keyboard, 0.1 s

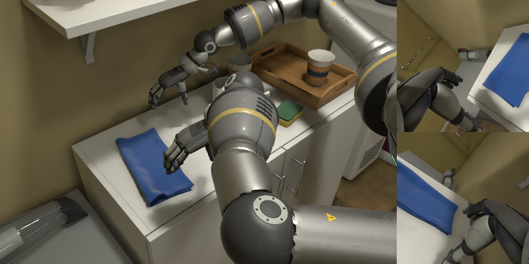R -89 590 834, -13 99 -5, -93 -14 -35, 81, tips 13 -10 103, 18 89 104, 4 89 105, -11 90 103, -23 85 87. L -22 536 545, -4 100 -1, 97 4 22, 81, tips 12 10 103, 18 -89 104, 3 -89 106, -11 -90 102, -23 -85 87. Camera 696, -1 64 77, 100 1 0

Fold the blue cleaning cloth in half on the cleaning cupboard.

-
